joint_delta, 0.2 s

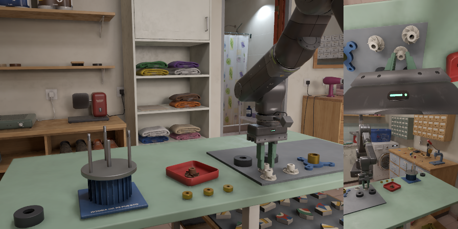R joints -13 53 63 0 64 -8, 676 78 32, 0 0 -100, -36 93 0, 26. Torso joints 430. Camera -165 350 318, 99 1 -16, 1 -100 -1

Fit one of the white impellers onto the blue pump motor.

R500500500500500500495
